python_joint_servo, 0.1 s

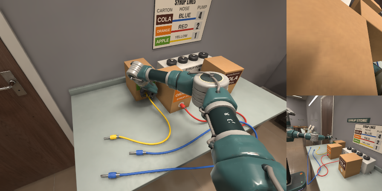R joints 85 38 -96 65 -116 91 -52, 662 -304 890, 14 16 -98, -10 -98 -17, 3, tips 15 34 106, 18 59 107, 7 45 63, -10 43 56, -22 42 51. Torso joints 678. Base. Head -24 40. Camera 128 -39 1409, 69 -31 -65, -41 -91 0
arm.servo_j([1.480, 0.656, -1.668, 1.138, -2.027, 1.589, -0.902])
arm.gripper.move(0.003)
arm.move_thumb(0.015, 0.034, 0.106)
arm.move_index(0.018, 0.059, 0.107)
arm.move_middle(0.007, 0.045, 0.063)
arm.move_ring(-0.010, 0.043, 0.056)
arm.move_little(-0.022, 0.042, 0.051)
torso.move(0.678)
base.move(0.000, 0.000, 0.000)
head.move(-0.426, 0.706)

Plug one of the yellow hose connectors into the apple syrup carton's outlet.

arm.servo_j([1.487, 0.673, -1.669, 1.173, -2.021, 1.601, -0.924])
arm.gripper.move(0.000)
arm.move_thumb(0.020, 0.055, 0.093)
arm.move_index(0.023, 0.038, 0.093)
arm.move_ring(-0.010, 0.043, 0.055)
arm.move_little(-0.021, 0.042, 0.051)
base.move(0.001, 0.000, 0.001)
head.move(-0.424, 0.707)
